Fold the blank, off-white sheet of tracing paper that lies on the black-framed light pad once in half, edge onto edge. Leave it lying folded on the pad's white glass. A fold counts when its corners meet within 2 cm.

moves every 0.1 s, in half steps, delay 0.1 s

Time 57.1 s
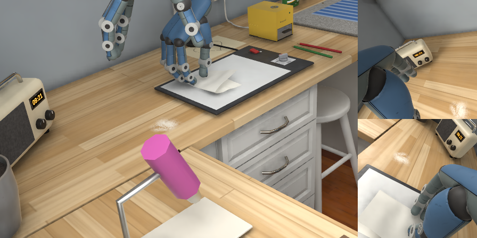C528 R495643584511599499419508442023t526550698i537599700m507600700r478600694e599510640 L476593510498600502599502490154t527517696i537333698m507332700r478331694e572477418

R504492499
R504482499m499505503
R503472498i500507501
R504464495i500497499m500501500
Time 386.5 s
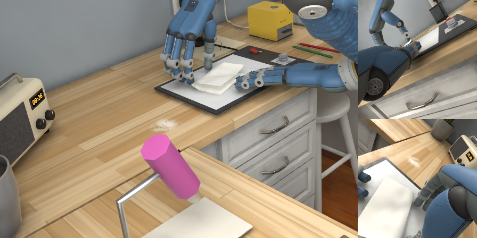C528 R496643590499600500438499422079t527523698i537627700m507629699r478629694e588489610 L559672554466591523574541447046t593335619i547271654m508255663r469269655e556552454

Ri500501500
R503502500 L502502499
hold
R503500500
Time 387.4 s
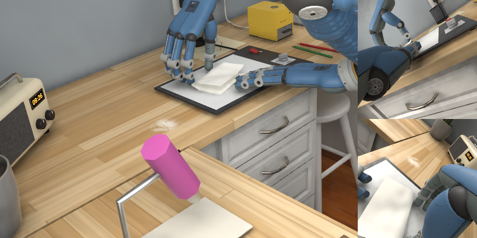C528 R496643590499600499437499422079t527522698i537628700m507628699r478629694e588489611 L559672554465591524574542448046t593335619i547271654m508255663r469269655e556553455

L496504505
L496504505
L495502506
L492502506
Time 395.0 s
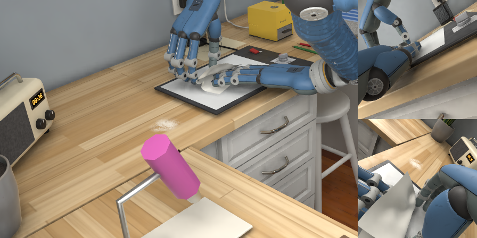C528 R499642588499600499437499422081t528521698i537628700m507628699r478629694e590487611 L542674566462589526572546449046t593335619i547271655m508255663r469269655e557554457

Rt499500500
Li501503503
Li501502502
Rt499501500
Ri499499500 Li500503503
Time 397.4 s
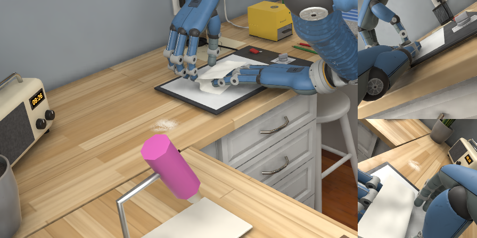C528 R498639588499600499437499422080t526522698i537628700m507628699r478629694e590485610 L543674566462589526572546449046t593335619i547271654m508255662r469269655e557554457

R496500505
R493500508
R492502509
R492502509
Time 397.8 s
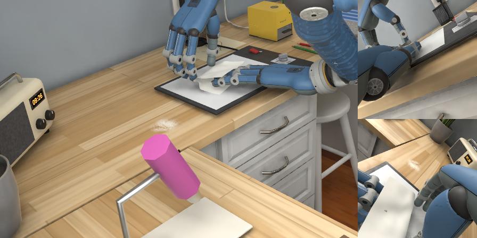C528 R498639589499600499437499422080t526522698i537628700m507628699r478629694e589486610 L543674566462589526572547449046t593335619i547271655m508255662r469269655e557554457

R492506509
R492508509 Li501502503
R493512508
R496512505e455560481
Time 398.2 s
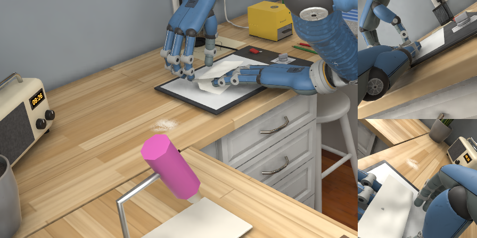C528 R496640590499600499437499422080t526522698i537628700m507628699r478629694e589487609 L543674566462589526572547449046t593335619i547271655m508255662r469269655e557554457

R498512504e458560484
R500510503 Li500503503
R501508502
R501506502 Li501503502
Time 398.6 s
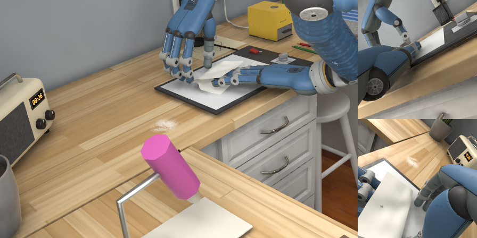C528 R495642591499600499437499422080t526522698i537628700m507628699r478629694e588489610 L543674566462588526572547449046t593335619i547271655m507255662r469269655e557554457

Li501502501
hold
Li500502502
hold
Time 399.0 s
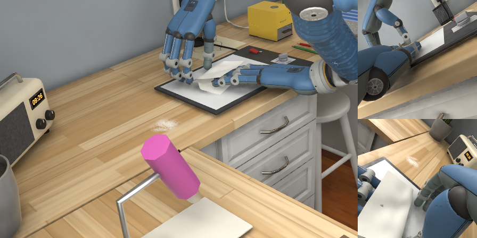C528 R495642591499600499437499422080t526522698i537628700m507628699r478629694e588489610 L543674566461589526572546449046t593335619i547271654m507255662r469269655e557554457

hold
R503502500t500498500i500502500m500502500r500501500
R503502498500498500500t500497500i500503500m500503500r500503500
R503504498500496500500m500503500 Lm501506507
R503504498502494499500t500496500i500504500m500503500r500503500
R503506498503494500500
R504506495503494500500m500503500r500502500
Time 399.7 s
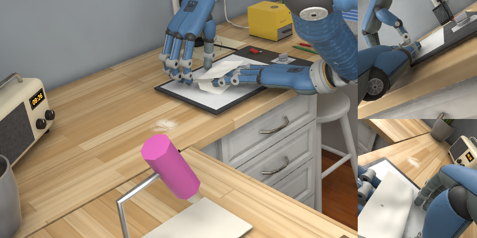C528 R495643590499600499439499421086t526519698i537631700m507631699r478632694e587490610 L543674566461589526572546449046t593335619i547271654m508255662r469269655e557554457

R505504496501494502500m500502500 Li500501503
R505502496500494500500 L502514496
R506502498 Li499502503
R506502498500496500500i501501500
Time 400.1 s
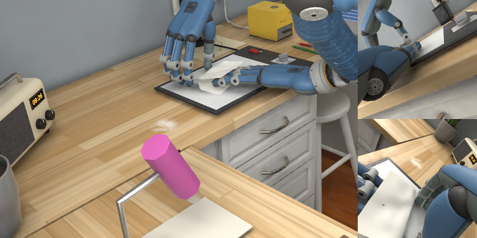C528 R495643590499600500442499419090t526517698i537633700m507633699r478634694e586490609 L543674566461589526572546449046t593335619i547270654m508255662r469269655e557554457

R508502497 Li499506506
R509502496 Li499502502
R511502494 Lm501507507
R511502494
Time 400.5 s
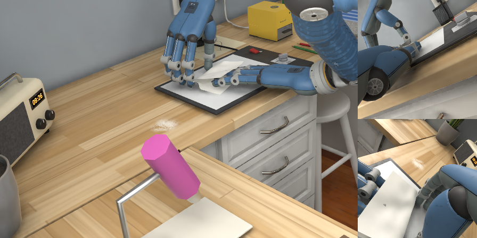C528 R496643589499600499443499417091t526517698i537633700m507633699r478634694e586490609 L543674566461588526572547449046t593335619i547271654m508255663r469269655e557554457

R510502497
R509500498
R507498500500500500500
R507496500
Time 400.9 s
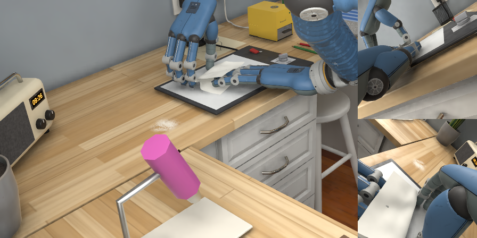C528 R497643588499600499443499418091t526517698i537634700m507633699r478634694e587490609 L543674566461588526572547449046t593335619i547271654m508255662r469269655e557554457

R504494499
R504494499
R504494499498500501500
R507494500 Li499503502
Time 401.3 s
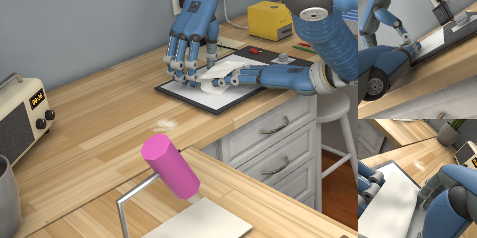C528 R497643588499600499444499417091t526517698i537634700m507633699r478634694e587489609 L543674566461588526572547449046t593335619i547271654m507255662r469269655e557554457

R507494500498502501500
hold
R504496499 Lm502507508
R504498499
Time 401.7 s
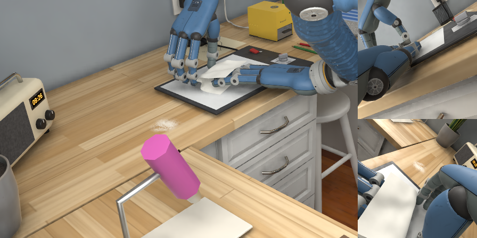C528 R498642587499600498444498418091t526517698i537634700m507634699r478634694e588488610 L542674566461588526572547449046t593335619i547271654m508255662r469269655e557554457

R504496499 Li500502503
R506496498
hold
Lm501507508
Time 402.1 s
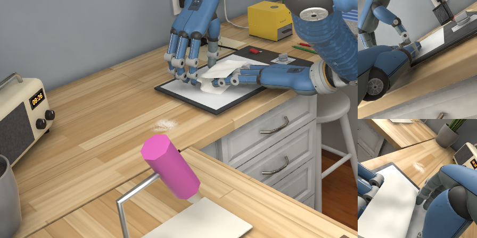C528 R498641587499600498443498418091t526517698i537634700m507634699r478634694e589487610 L543674566461588526572547449046t593335619i547271654m508255662r469269655e557554457

hold
Li500502503
hold
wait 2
R499500506
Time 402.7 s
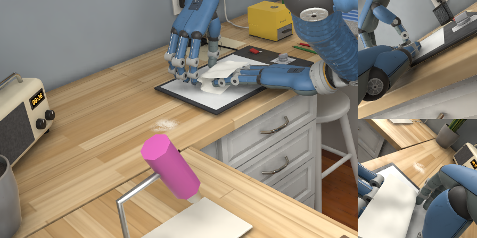C528 R499641587499600498443498418091t526517698i537634700m507634699r478634694e588487610 L543674566461588526572547449046t593335619i547271654m508255662r469269655e557554457

R496500508
R493500510
R492498509
R492498509
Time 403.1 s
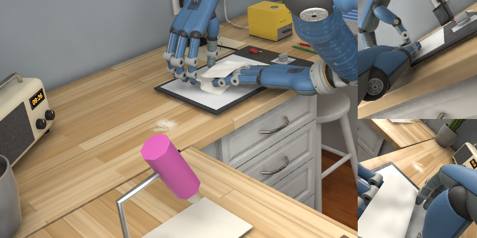C528 R497641588499600498443498418091t526517698i537634700m507634699r478634694e588488609 L543674566461588527572547449046t593335619i547271654m508255662r469269655e557554457

R492496506503500500500 Li500502502m501508508
R493494508503498500500
R495490506504494499500e456548468
R496486505502492499500e458548472
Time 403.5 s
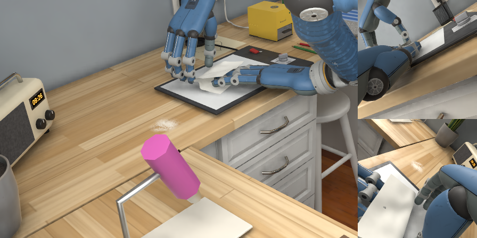C528 R496640589499600499444499417091t526517698i537634700m507634699r478634694e587488608 L542674566461588526572547449046t593335619i547271654m508255662r469269655e557554457

R498484504502492499500 Lm501507508
R497482502500494500500
R498480501501494502500
R502478499500494500500
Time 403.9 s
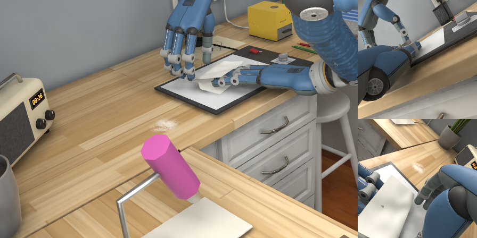C528 R495637589499600499448499414091t526517698i537634700m507634699r478634694e587487607 L542674566461588526572547449046t593335619i547271654m508255662r469269655e557554457

R503478498500494500500
R506480495502492499500
R510482493502490499500
R512486493502488499500 Lm500507508
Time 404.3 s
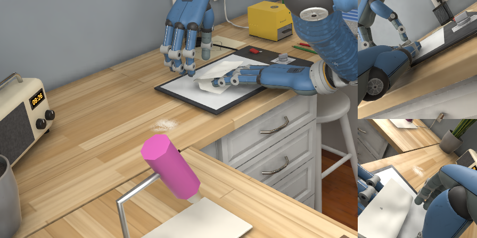C528 R495634589500600500452500412091t526517698i537634700m507634699r478634694e587485605 L543674566461588526572547449046t593335619i547271654m508255662r469269655e557554457

R512490493500488500500
R512494493500490500500
R511498494
R511500492502496499500
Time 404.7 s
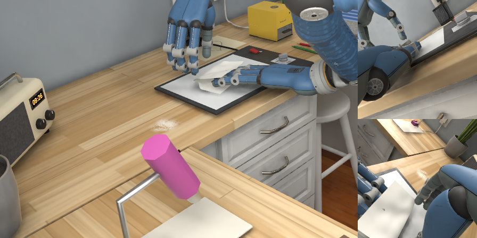C528 R497633587500600500457500410091t526517698i537634700m507634699r478634694e587485604 L543674566461588526572547449046t593335619i547271654m508255663r469269655e557554457

R512502493 Li501502502
R511502492502498499500
R511502494
hold
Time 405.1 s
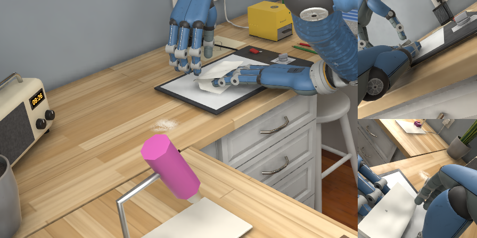C528 R498633586500600501459501409091t526517698i537634700m507634699r478634694e587484603 L543674566461588526572547449046t593335619i547271654m508255662r469269655e557554457

R506502498
Lm500508507
hold
hold
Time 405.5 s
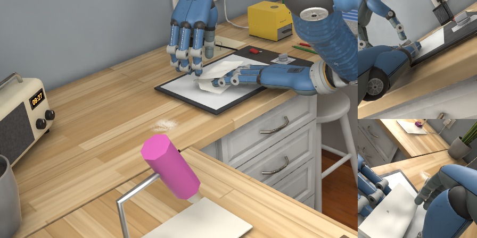C528 R499633586501600501459501409091t526517698i537634700m507634699r478634694e587484603 L542674566461588526572547449046t593335619i547271654m508255662r469269655e557554457

hold
Lm500507508
Li500501502
R500502500501498502500
R500506500 Lm500507509
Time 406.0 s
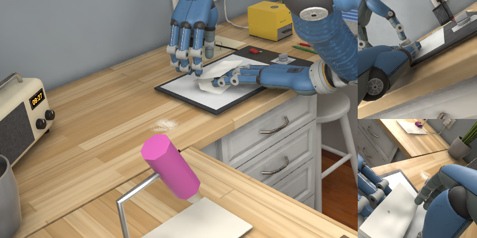C528 R499633586501600501459501409091t526517698i537634700m507634699r478634694e587484603 L542674566462588526572547449046t593335619i547271654m508255662r469269655e557554457

R499508498 Li500502503
R499510498500498500500
R499510498
R498512501500496500500 Li500504504
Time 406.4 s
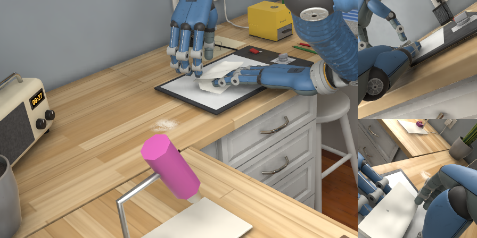C528 R498634586500600501460501408091t526517698i537634700m507634699r478634694e586485602 L543674565461588526572547449046t593335619i547271655m508255663r469269655e557554457

R498512501 Li500505504
R497512502 Li500504503
R497512502e460568493 Li501501501
R497512502 Lm501507506
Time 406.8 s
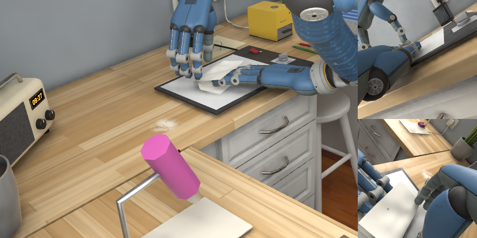C528 R498636586501600501462501408091t526517698i537634700m507634699r478634694e585487602 L543674566461588527572547449045t593335619i547272655m508256664r469269655e557554457

R498512504
R498512504 Li500501501
R497510502
R497510502 Lm501507508
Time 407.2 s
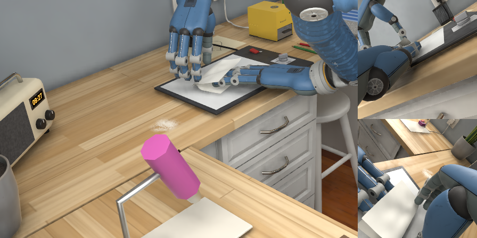C528 R497638586501600501462501408091t526517698i537634700m507634699r478634694e584489603 L542674566461588526572547449046t593335619i547271654m508255662r469269655e557554457

R497510502
R498512504
R498512504i499500500
R498512504503502500500
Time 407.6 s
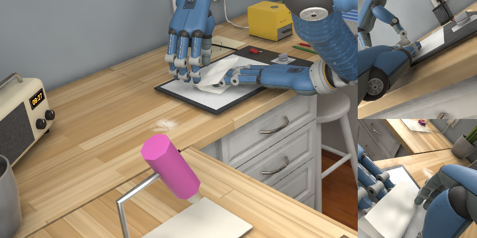C528 R496640587501600501462501408091t526517698i538633700m507634699r478634694e584490603 L543674566461588526572547449046t593335619i547271654m508255662r469269655e557554457

R498512504
R498512504
R500512503
R500512503 Li499502503m500507509
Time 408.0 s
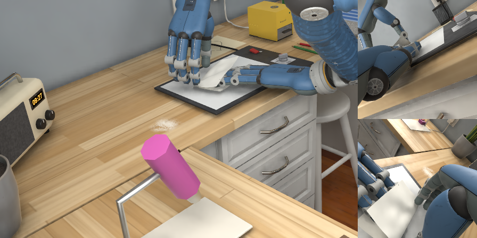C528 R496641587501600501462501408091t526517698i537633700m507634699r478634694e583492603 L543674566461588526572547449046t593335619i547271654m508255662r469269655e557554457

hold
R501506502 Li499503503
Lm501506507
Lm501505506
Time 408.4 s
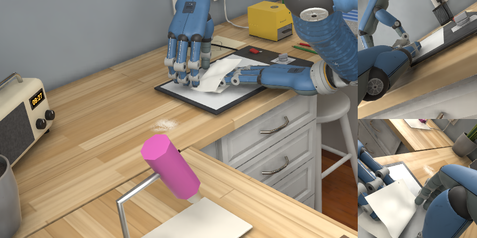C528 R496642587501600501462502408091t526517698i537633700m507634699r478634694e582492603 L543674566461588526572547449046t593335619i547271655m507255663r469269655e557554457

hold
Lm501505505
Li500502502m501506506
Lm501505505
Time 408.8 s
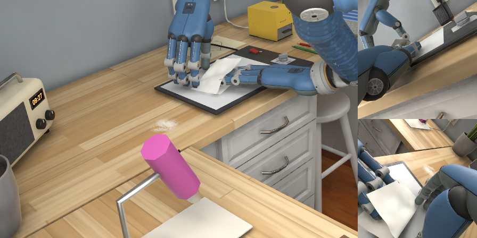C528 R495643587501600501462501408091t526517698i537633700m507634699r478634694e582493603 L543674566461588526572547449046t593335619i547272654m508255663r469269655e557555457

L502514496m501507507
Li500502503
R502498499
hold
R502496499
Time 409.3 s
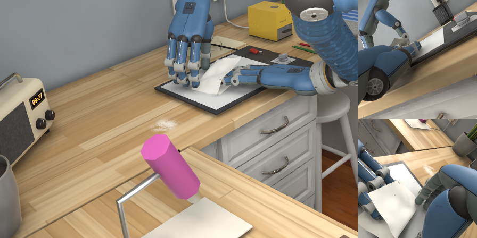C528 R495643587501600501462502408091t526517698i537633700m507634699r478634694e582493603 L543674566461588526572547449046t593335619i547271654m508255662r469269655e557554457

R503494500
R503494500i500500501
R503492500 Lm501508508
R504492499i501500500
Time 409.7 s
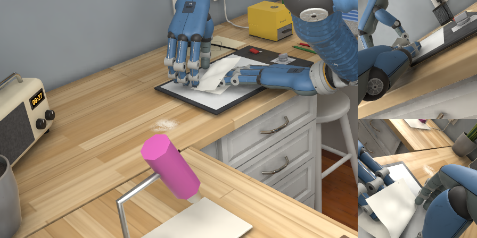C528 R495642587501600502461502408091t526517698i537634700m507634699r478634694e582492603 L543674566461588527572547449046t593335619i547271654m508255662r469269655e557554457

R504492499500500500500i500500499
R504490499500498500500
R503490500 Lm501507508
R502488499
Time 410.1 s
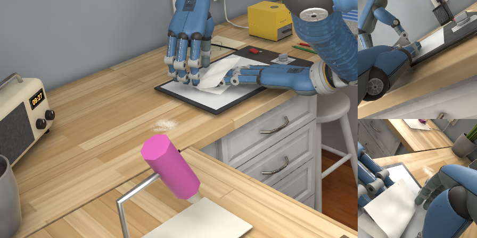C528 R496641587501600502462502408091t526517698i537633699m507634699r478634694e583491602 L543674566461588527572547449046t593335619i547271654m508255662r469269655e557554457

R502488499500498500500
R503486498500496500500
R504486499
R504486499500496500500 Lm501507509
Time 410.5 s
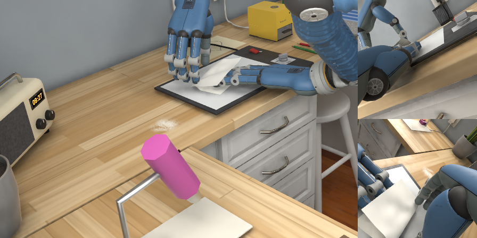C528 R496639587501600502464502407091t526517698i537634699m507634699r478634694e583490602 L543674566461588527572547449046t593335619i547271654m508255662r469269655e557554457

R503486500
R503488498502498499500e467552487
R502488499e469550489 Li500502502m501508508
R503490498500498500500e467552487 Lm501509509
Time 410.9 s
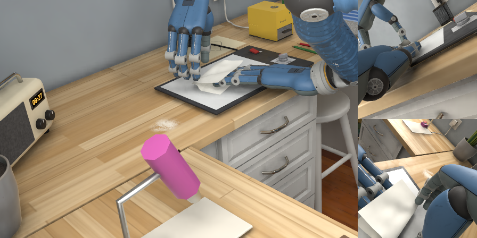C528 R496637587501600502465502406091t526517698i537634699m507634699r478634694e584489601 L543674566461588527572547449046t593335619i547271655m508255663r469269655e557555457

R504488499e466550485 Lm501508508
R504490499e465550484 Lm501507507
R503490498e466550485
R503490498e465552487
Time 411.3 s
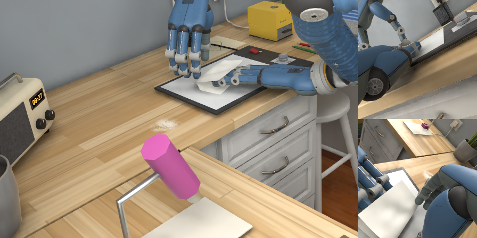C528 R496635586501600502466502406091t526517698i537634699m507634699r478634694e584488601 L543674566461588527572547449045t593335619i547272655m508256663r469269655e557555457

R503492498
Lm501507507
R503496500
Li500501502
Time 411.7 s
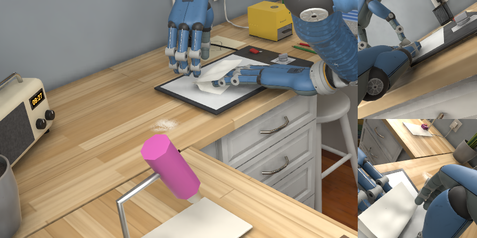C528 R496634586501600502466502406091t526517698i537634699m507634699r478634694e585487601 L543674566461588527572547449046t593335619i547271654m508255662r469269655e557554457

hold
Lm501507508
Li500501501
Li500501500
